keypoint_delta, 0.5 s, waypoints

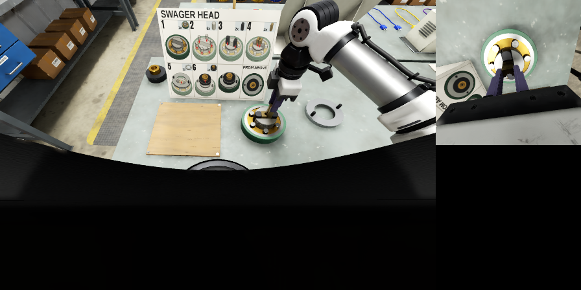R 186 371 340, 0 100 0, -3 0 -100, 23. Base. Head 0 63. Camera 484, 0 89 45, 100 0 0

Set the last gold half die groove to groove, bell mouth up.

R500508499499499477501500523 B499500500
